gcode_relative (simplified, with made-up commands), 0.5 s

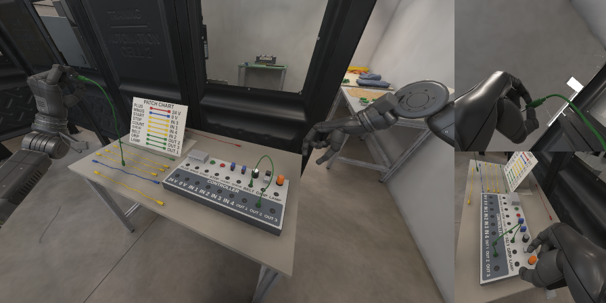R 451 -251 1102, -18 28 -94, 85 52 0, 17, tips 15 24 125, 15 69 126, 7 44 74, -10 40 66, -22 39 59. L 590 429 1292, 89 -29 35, 40 13 -91, 0, tips 18 -35 106, 19 -56 108, 6 -45 63, -10 -43 56, -22 -41 51. Base. Head 0 34. Camera 106 0 1383, 79 0 -61, 0 -100 0

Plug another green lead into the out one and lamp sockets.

T1 G91 G1 X0.4 Y-0.3 Z-0.2
T2 G91 G1 X2.4 Y-100.8 Z35.4 A3.2 B-1.0 C-7.5 S0.0
